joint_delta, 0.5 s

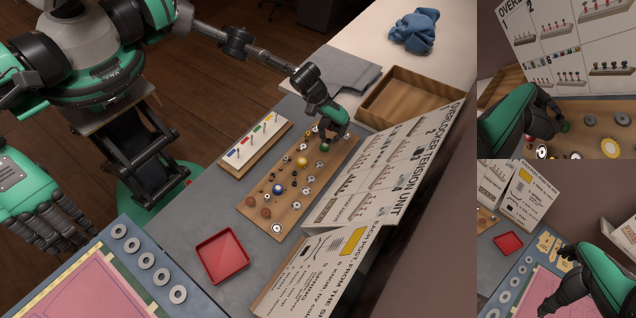R joints 88 75 -47 123 -101 93 -137, 452 -281 1122, 0 0 -100, 100 0 0, 96, tips 15 -12 123, 21 106 124, 4 106 125, -13 107 122, -28 104 102. L joints 54 42 -35 83 29 -77 54, 650 336 881, 7 -9 -99, -85 -52 -1, 3, tips 15 -33 124, 16 -58 125, 6 -44 63, -10 -41 56, -22 -41 51. Torso joints 230. Base. Camera 793 -237 1525, -39 43 -81, 76 65 -3

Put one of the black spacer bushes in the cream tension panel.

R499500500501499499500500t500500500 L329711591799630482547497t501490497i501508498m500499499r500498499l500500500 B500500500
